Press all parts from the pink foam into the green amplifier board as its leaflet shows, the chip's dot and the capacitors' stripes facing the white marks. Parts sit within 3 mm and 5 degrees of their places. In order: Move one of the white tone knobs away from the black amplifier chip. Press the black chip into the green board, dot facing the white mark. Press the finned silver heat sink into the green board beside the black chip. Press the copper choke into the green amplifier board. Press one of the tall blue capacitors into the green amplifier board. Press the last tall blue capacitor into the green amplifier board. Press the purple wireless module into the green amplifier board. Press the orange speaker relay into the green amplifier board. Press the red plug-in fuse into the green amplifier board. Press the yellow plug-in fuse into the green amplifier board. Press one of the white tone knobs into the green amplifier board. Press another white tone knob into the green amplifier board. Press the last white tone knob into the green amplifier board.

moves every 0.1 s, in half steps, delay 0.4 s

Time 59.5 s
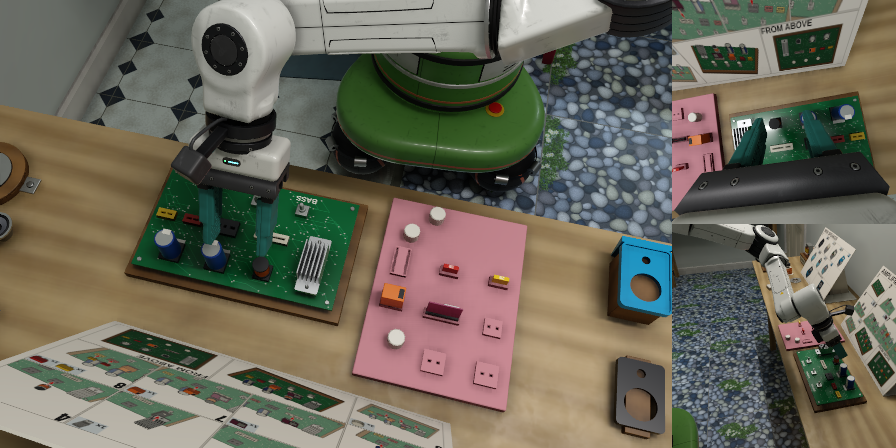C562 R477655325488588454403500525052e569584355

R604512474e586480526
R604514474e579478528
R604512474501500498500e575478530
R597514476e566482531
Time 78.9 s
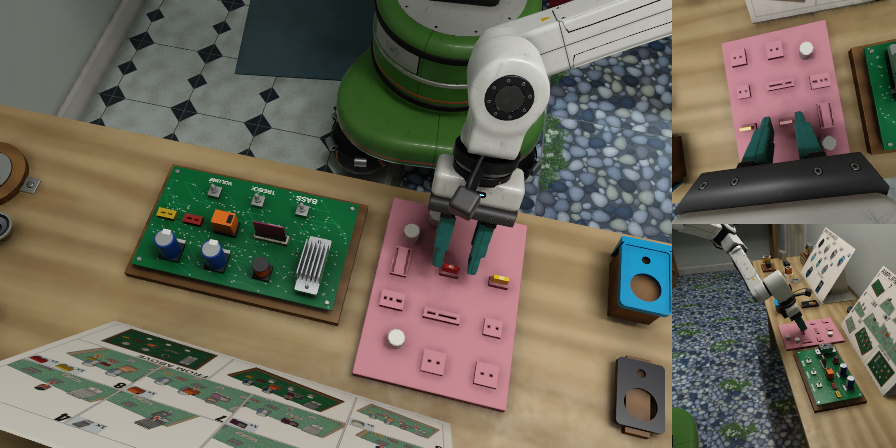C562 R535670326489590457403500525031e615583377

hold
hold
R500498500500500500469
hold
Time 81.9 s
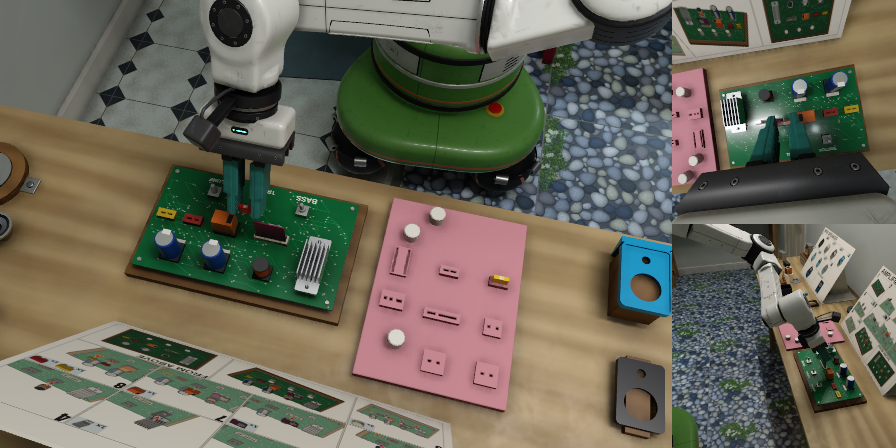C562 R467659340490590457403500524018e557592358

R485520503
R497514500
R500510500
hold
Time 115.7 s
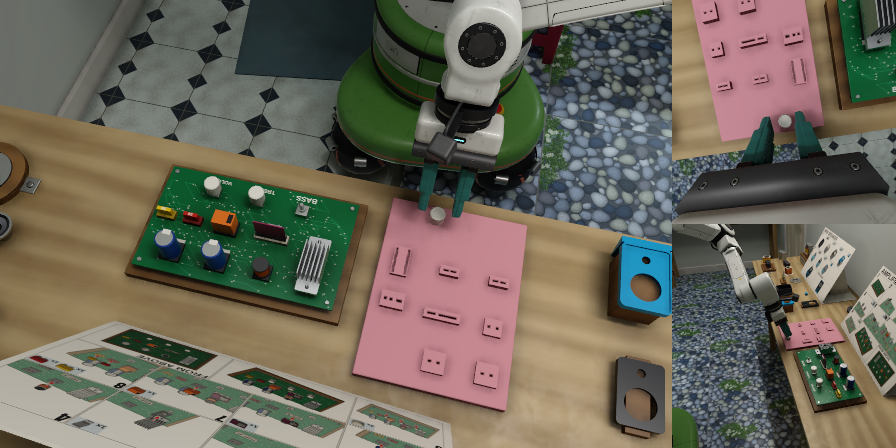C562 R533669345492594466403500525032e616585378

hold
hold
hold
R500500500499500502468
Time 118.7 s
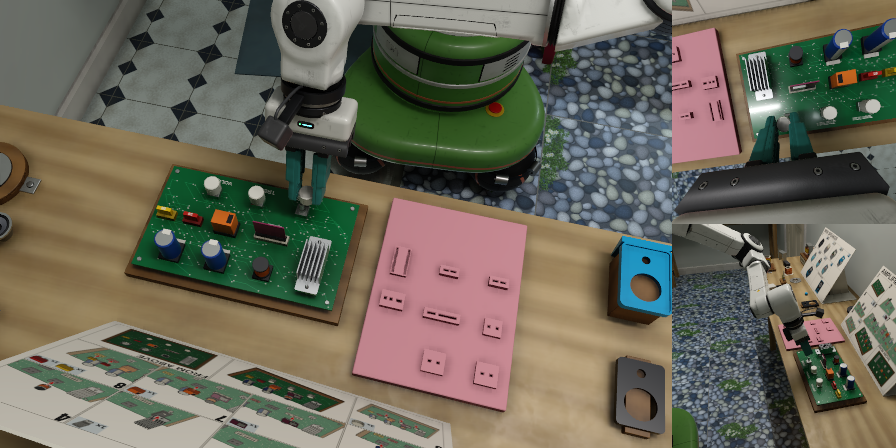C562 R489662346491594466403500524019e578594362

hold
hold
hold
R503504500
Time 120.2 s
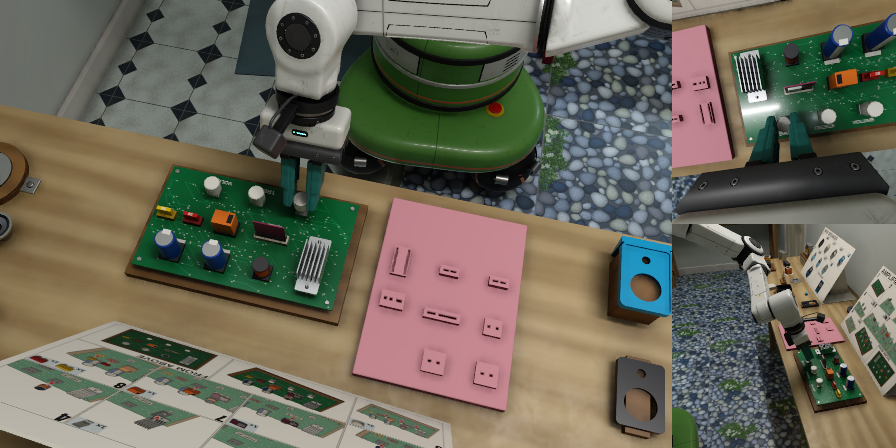C562 R489666346491593466403500524019e578596363

R502506501
hold
hold
R502504501
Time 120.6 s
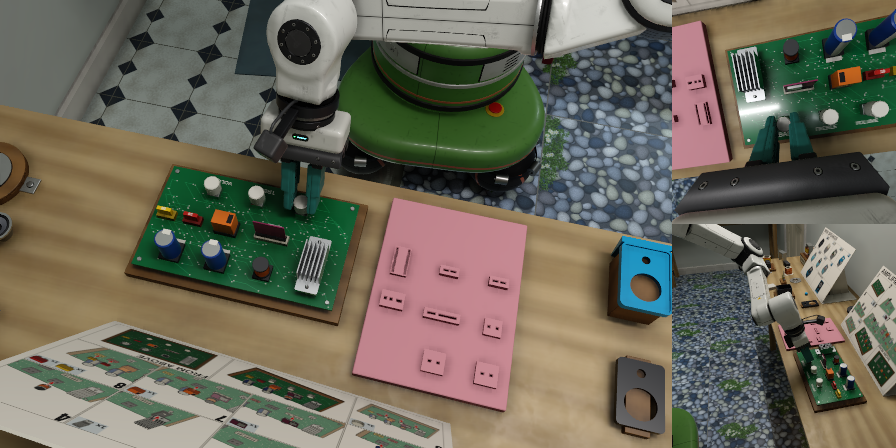C562 R489668346491593465403500524019e578597364

R502500501501500498514
R502500501501502498509
Re500492494
R502500501500500500500
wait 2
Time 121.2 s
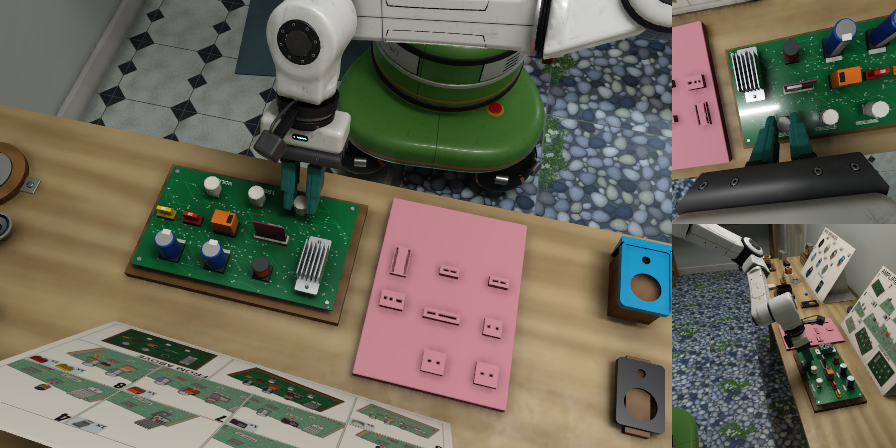C562 R489668346491593465403500525019e577597364

R500496500
R500482500
R502464501
R506440508
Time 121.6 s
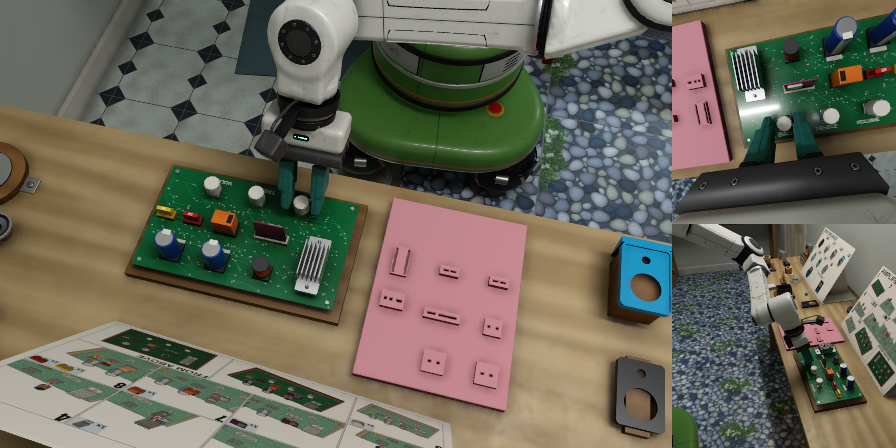C562 R489668346491593465403500525028e578596363

R513420516
R518406526
R519410530
R518428526e513470488
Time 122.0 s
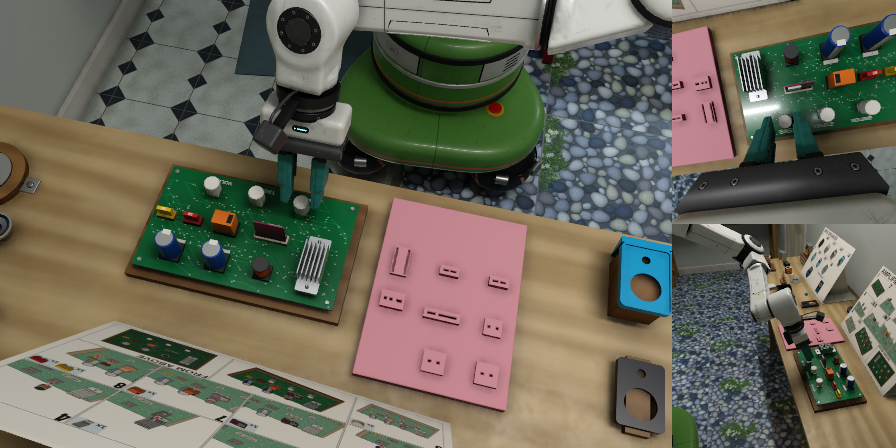C562 R489661347491593465403500525028e579593362

R513452516
R506476508
hold
hold
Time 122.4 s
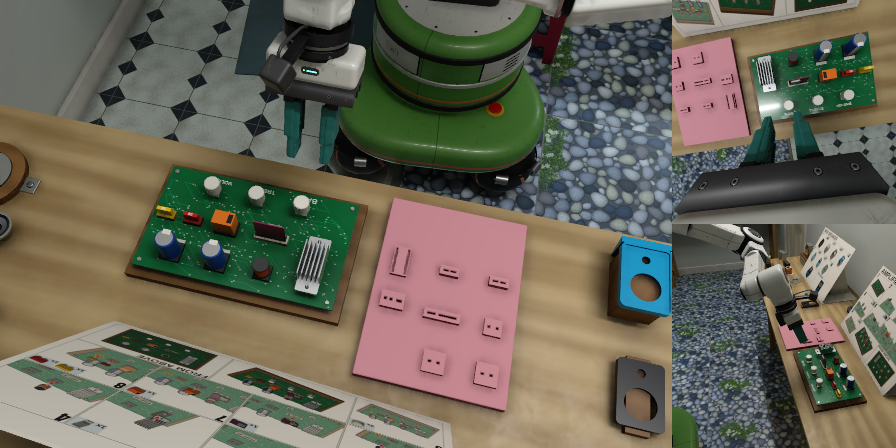C562 R493643352491593465403500525028e583587360

hold
hold
hold
hold
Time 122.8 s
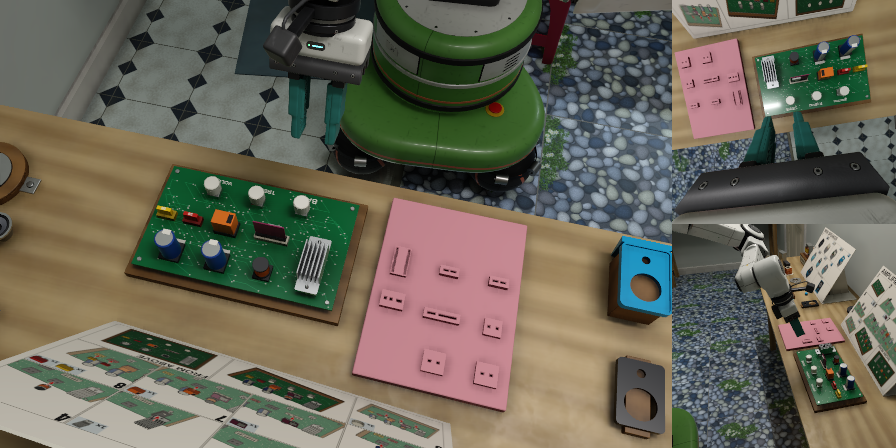C562 R494640353491593465403500525028e583586359

hold
hold
hold
hold
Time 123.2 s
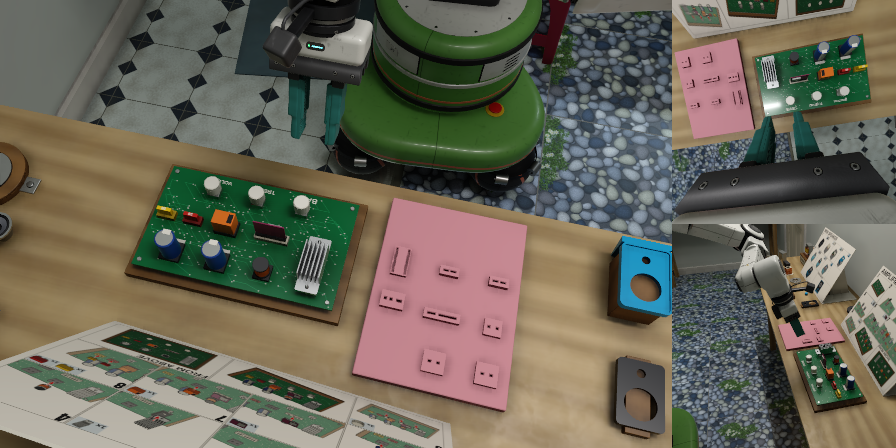C562 R494640353491593465403500525028e583586359

hold
hold
hold
hold
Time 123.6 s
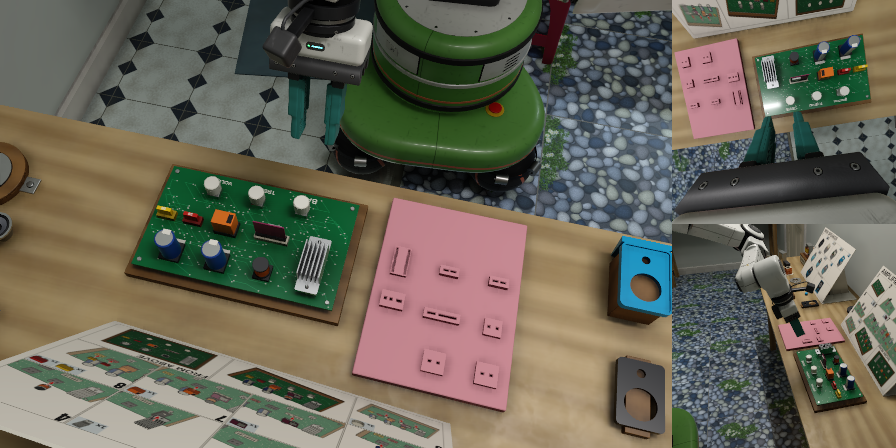C562 R494640353491593465403500525028e583586359

done
